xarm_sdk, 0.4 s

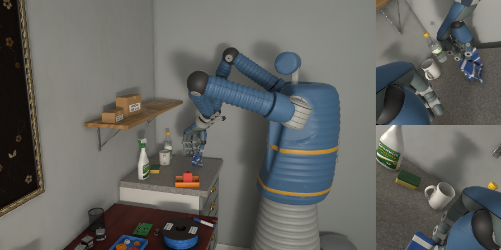R 640 -356 993, -5 0 -100, 100 1 -5, 0, tips 27 65 196, 37 88 200, 8 84 198, -22 82 194. L 569 -79 1066, 0 0 -100, -77 64 0, 41, tips 27 -41 198, 37 -108 199, 7 -108 199, -22 -109 194. Camera 128 1709 1637, 26 -94 -21, -96 -27 0
right.set_servo_cartesian([639.9, -355.6, 993.4, -177.0, 0.0, 90.3])
right.set_gripper_position(0)
right.move_thumb(26.6, 65.4, 195.7)
right.move_index(37.4, 88.1, 199.8)
right.move_middle(7.6, 83.9, 198.2)
right.move_ring(-22.2, 82.0, 193.5)
left.set_servo_cartesian([569.0, -78.7, 1066.4, 179.8, 0.2, -129.8])
left.set_gripper_position(225)
left.move_thumb(26.6, -41.2, 197.8)
left.move_index(36.5, -108.1, 199.3)
left.move_middle(7.4, -107.6, 199.5)
left.move_ring(-22.0, -108.9, 193.8)

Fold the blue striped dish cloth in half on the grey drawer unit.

right.set_servo_cartesian([674.9, -352.2, 988.4, -178.4, -0.1, 90.3])
right.move_thumb(29.6, 83.5, 188.6)
right.move_index(36.1, 74.3, 194.4)
right.move_middle(8.0, 78.8, 195.9)
left.set_servo_cartesian([569.0, -78.8, 1065.9, 179.8, 0.1, -129.8])
left.set_gripper_position(224)
left.move_thumb(26.7, -42.0, 197.7)
left.move_ring(-22.2, -109.0, 193.8)
